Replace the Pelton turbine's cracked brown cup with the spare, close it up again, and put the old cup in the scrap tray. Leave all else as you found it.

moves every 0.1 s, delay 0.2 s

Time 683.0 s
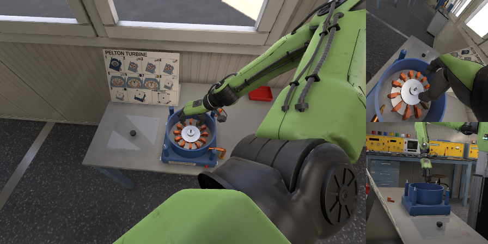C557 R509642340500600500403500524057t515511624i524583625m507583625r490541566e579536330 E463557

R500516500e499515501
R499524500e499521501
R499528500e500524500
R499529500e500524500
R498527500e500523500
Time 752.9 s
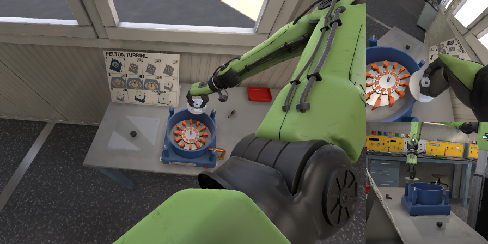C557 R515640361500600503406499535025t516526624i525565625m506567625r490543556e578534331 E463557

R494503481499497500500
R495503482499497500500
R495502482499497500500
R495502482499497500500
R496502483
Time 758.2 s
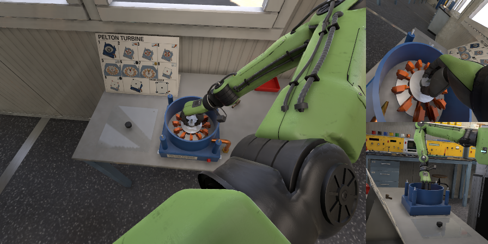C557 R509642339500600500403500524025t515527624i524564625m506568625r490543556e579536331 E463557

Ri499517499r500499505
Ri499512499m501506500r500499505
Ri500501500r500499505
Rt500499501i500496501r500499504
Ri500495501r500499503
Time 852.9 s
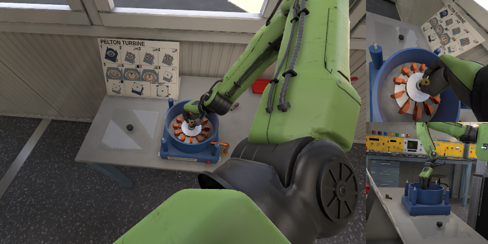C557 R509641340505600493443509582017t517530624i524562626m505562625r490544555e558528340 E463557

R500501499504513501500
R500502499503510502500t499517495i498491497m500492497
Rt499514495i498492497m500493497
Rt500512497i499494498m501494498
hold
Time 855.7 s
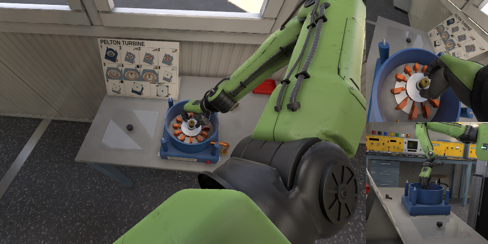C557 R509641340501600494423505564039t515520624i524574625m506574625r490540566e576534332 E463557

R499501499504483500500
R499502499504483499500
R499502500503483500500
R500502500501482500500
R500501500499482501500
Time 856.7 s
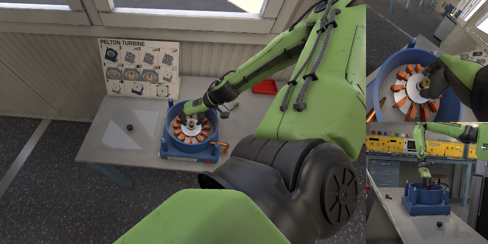C557 R509641339499600499400499505039t515520624i524574625m506574625r490540566e576534332 E463557

R500499499503482497500
R499499500503483497500
R499499500502483497500
R499499499502484497500
R499500499502484498500
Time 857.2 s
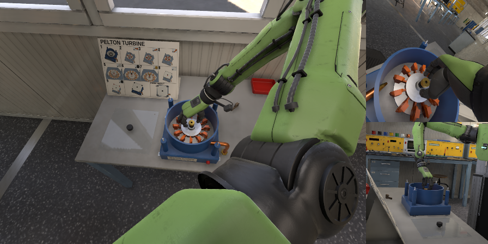C557 R510641339503600505404504473039t515520624i524574625m506574625r490540566e567529336 E463557

R500500499502484498500
R500500500501484498500
R500500500501485498500
R499500500500486498500
R500500500500486498500
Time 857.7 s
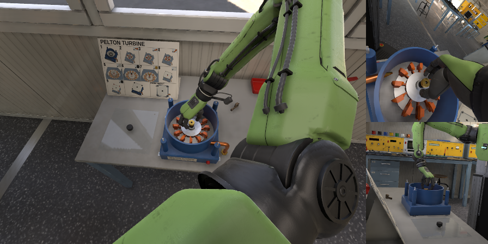C557 R510641339505600509416509447039t515520624i524574625m506574625r490540566e556525339 E463557

R500500499500487499500
R500500499500487499500
R500500500500490499500
hold
hold
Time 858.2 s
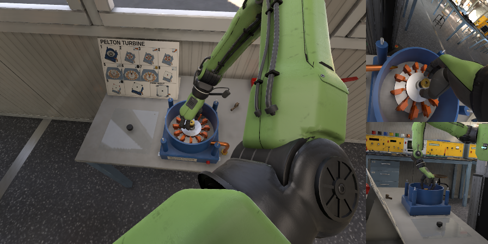C557 R510641339505599510431511429039t515520624i524574625m506574625r490540566e547524341 E463557

hold
Rt500504500i500495500m500495500
R500500500
Rt500504500i500495500m500495500
Rt500503500i500495500m500495500
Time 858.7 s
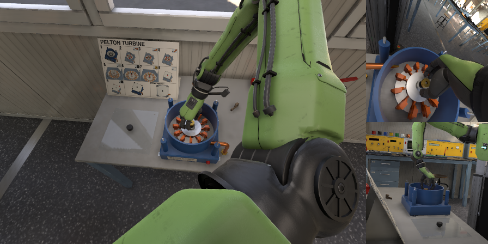C557 R510641339505599510431511428035t515522624i524571625m506572625r490540566e547524341 E463557

Rt500503500i500495500m500495500
Rt500503500i500495500m500495500
Rt500503500i500495500m500495500
Rt500503500i500495500m500501500
Rt500504500i499500500m500501500
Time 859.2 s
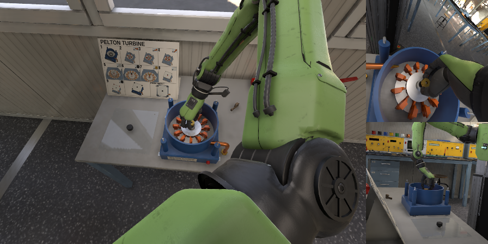C557 R510641339505599510431511428022t515527624i524563626m506565626r490540566e547524341 E463557

Rt499500500i499498499m500498499
Rt500507498i499494498m500494498r500500499
Rt501515496i499489497m499490497r500500497
Rt502520494i498488496m499488496
Rr500500497
R500500501500502500500t502520494i498488497r500500497
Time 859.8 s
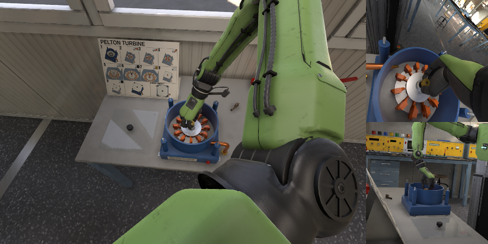C557 R510641339505599510431511429018t515529624i524561625m506563625r490540563e547524341 E463557

R500500501500507501500
R500500501500512501500i498488496r500500497
R500500501501514501500
R500500501501514501500r500501497
R500499501500515501500
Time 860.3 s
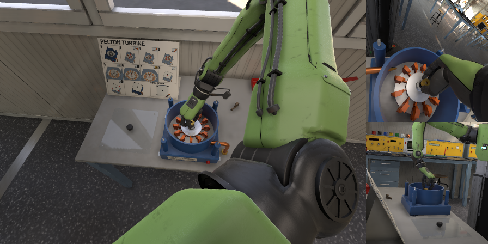C557 R510641339505599509421510439017t515530624i524561626m506564626r490540559e553525340 E463557

R500499501499515502500
R500500501499516502500r500501498
R500500501499516502500
R500500501499517502500
R500500501498517503500
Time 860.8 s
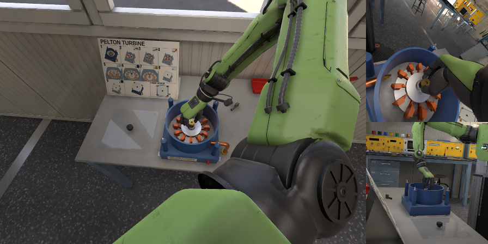C557 R510641339505600506407507463017t515530624i524561626m506564626r490542556e562527338 E463557

R501500501497517503500
R501501501497517502500t502513496i498492497m500491496r500501500
R500501501497518502500t502514496i498490497m500490496
R501501501497518502500t503517494i498489496m500489495
R501502502498518502500t503519493i498488496m499489495
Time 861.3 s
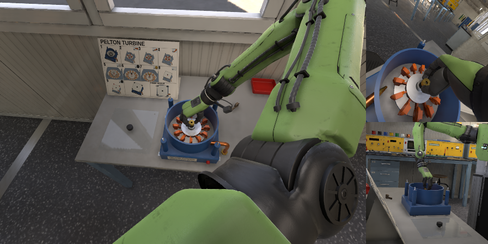C557 R510641339502600501401502490018t515530624i524561626m506564626r490543556e571531335 E463557

R500503501499518501500t503519494m499488495
R500503501501518500500
R501502500503518499500m500489496
R501501500503518499500
R502500501500518499500
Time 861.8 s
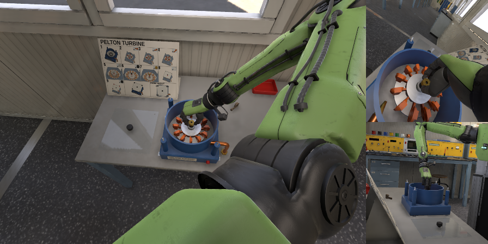C557 R509642340500600501403500525017t515530624i524560625m506563625r490543556e579536331 E463557

R502500501498518500500
R502500502497518501500
R501499502496517501500
R501499501496517499500
R500499501496517497500
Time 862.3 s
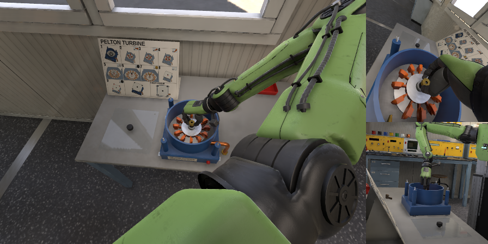C557 R509641340500600497416501555017t516530624i524561626m506563626r490543556e581537330 E463557

R500499501497517496500
R499499501498516495500
R499499500500516496500
R499500500502515496500t500518494
R500500500503515497500
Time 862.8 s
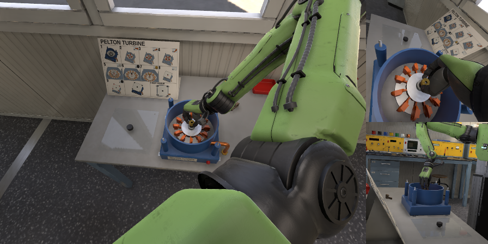C557 R509641340504600492437509577017t517530624i525562626m506563626r490543556e566530337 E463557

R500500499504514499500
R500501499504514500500
R500501499503513501500
R500501499503510502500
Rt500516494i498490496m500492496
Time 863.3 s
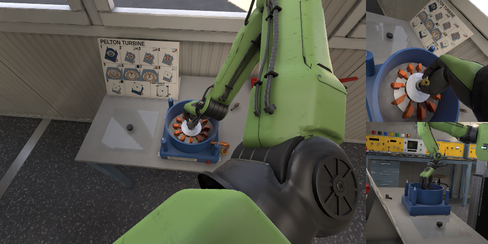C557 R509641340503600497458504591017t516530624i524561626m506562625r490543556e548528342 E463557

R501501500t500513496i498492497m500494497
hold
Rt501515496i498492497m500493497
Rt500508498i499496499m500496499
Rt500499500i500499500m500499500
Rt500498500i500501500m500501500
Rt500497500i500503500m500503500
Rt500497500i500504500m500504500
Rt500493500i500511500m500508500r500499502
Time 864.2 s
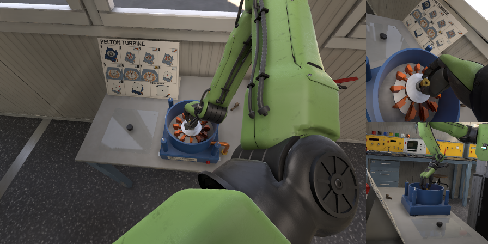C557 R509641341502600498462503593021t515527624i525562626m506563625r490543556e546528343 E463557

R500500499500500500500i499511500m500509500r500498506
Ri499508500r500497507
Rr500498506
Rr500499504
R500500500499497499500r500500503
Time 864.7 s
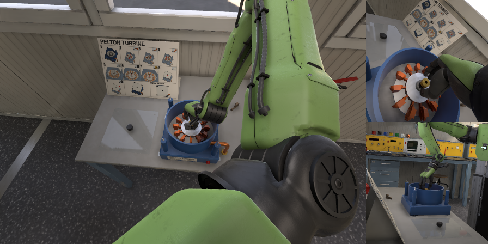C557 R509641340502600498462503593039t515520624i524574626m506574626r490540562e545528343 E463557

R499499500498492498500
R499499501497489498500
R500499501496487499500
R500499501496486500500
R500499500497486502500
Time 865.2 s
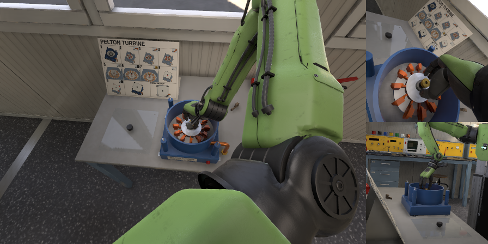C557 R509641340505600495452507587040t515519624i524574626m506574626r490540566e553528341 E463557

R501499500498485503500
R501499500499484504500
R501500500500484504500
R501500499502484504500
R500500499504484504500
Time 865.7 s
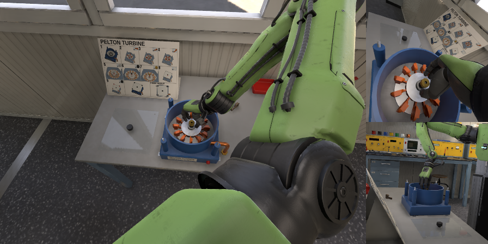C557 R509641340503600492431508572040t515519624i524574626m506574626r490540566e569531335 E463557

R500501499505483502500
R500501499504483500500
R499502499504483499500
R499502500503483500500
R500502500501482500500
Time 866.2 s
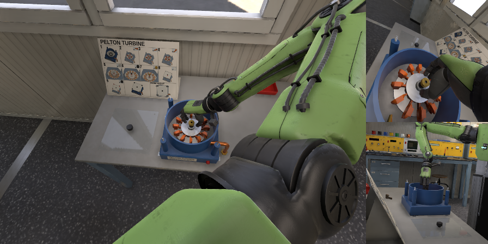C557 R509641340501600499411501546040t515519624i524574626m506574626r490540566e580537329 E463557

R500501500498482501500
R500500500497482501500
R500499500498483501500
R500498500500483499500
R500498499501483498500
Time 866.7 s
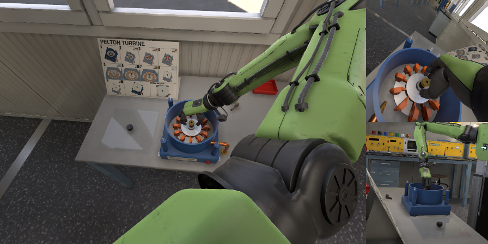C557 R509642340499600499401500514040t515519624i524574626m506574626r490540566e577535331 E463557

R500498499502482498500
R500499499503483498500
R500499500503483498500
R500499499503483497500
R499499499503483497500
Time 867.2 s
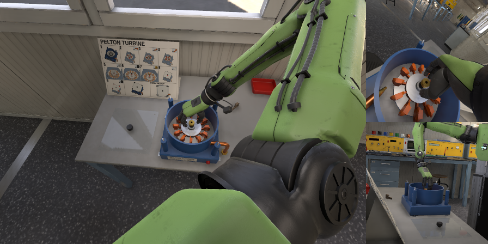C557 R510641339502600503402503483040t515519624i524574626m506574626r490540566e569530335 E463557

R499500499502484498500
R499500500501484498500
R500500500501485498500
R500500500501485498500
R500500500501485498500
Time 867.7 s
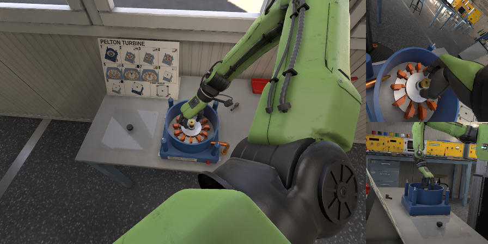C557 R510641339505600508412508454040t515519624i524574626m506574626r490540566e558526339 E463557

R500500500500486498500
R500500500499487498500
R500500500499487499500
R500500500500490500500
hold
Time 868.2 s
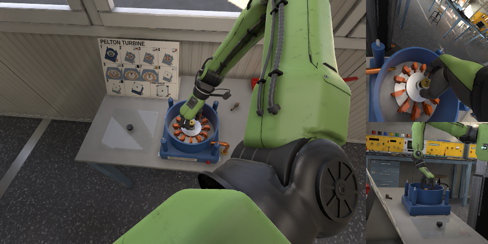C557 R510641339506599509425510435040t515519624i524574626m506574626r490540566e550524341 E463557

hold
hold
Rt500505501i500494500m500495500
hold
Rt500505500i500493500m500495500
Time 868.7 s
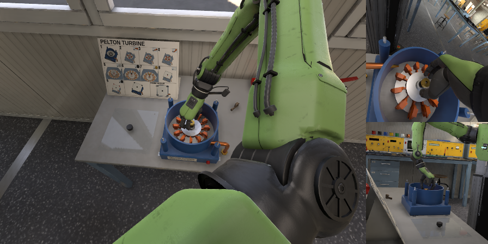C557 R510641339505599510431510428040t515520624i524574626m506574626r490540566e547524341 E463557

Rt500506500i500493500m500494500
Rt500506500i500493500m500495500
Rt500505500i500493500m500494500
Rt500505500i500498500m500494500
Rt500505499i499496499m500498499
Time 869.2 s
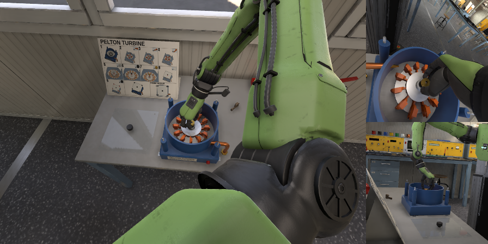C557 R510641339505599509431510428022t515528625i524564626m506566626r490540566e548524341 E463557

Rt501513496i498492497m500495497r500500498
Rt501516494i498490496m500493496r500500497
R500500500500502500500i499491497
R500499500500507500500t501516495i499489497m500491497r500500497
R500499500501512500500t501517495r500500497
R500499500501514501500
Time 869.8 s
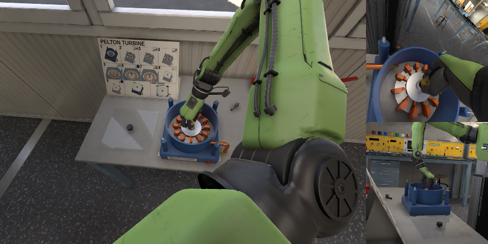C557 R510641339505599509428510432018t515530624i524562626m506564625r490540562e549524341 E463557

R500499500500514501500t503519494i497489496m499490496r500501497
R500499500500514502500t504521493i497488496m499488495
R499499500500515502500t505521493i497487496r500501497
R499499501499516502500t505521493
R499499501499516502500m500488495r500501498
